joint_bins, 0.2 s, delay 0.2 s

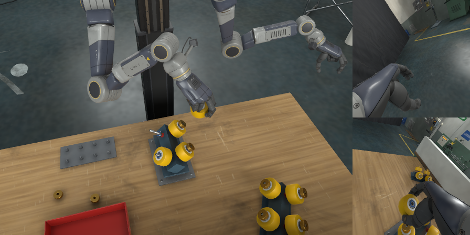R joints 8 40 -50 108 29 -93 21, 430 45 194, -5 6 -100, 79 61 0, 52, tips 16 13 124, 24 79 125, 6 80 125, -10 42 56, -22 42 51. L joints 92 23 -18 85 24 -58 -15, 266 698 80, 19 16 -97, -49 -84 -23, 62, tips 15 -8 124, 24 -85 125, 6 -85 125, -10 -40 67, -21 -39 59. Torso joints 665. Base. Camera 1009 -188 870, -63 16 -76, 26 97 0

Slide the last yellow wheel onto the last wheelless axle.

139 121 139 139 131 118 140 98 128 128 128 128 128 128 128 128 128 128 128 128 128 128 128 128 128 128 128 128 128 128 165 128 128 128 128 128 128 128 128 128 128 128 128 128 128 128 128 128 128 128
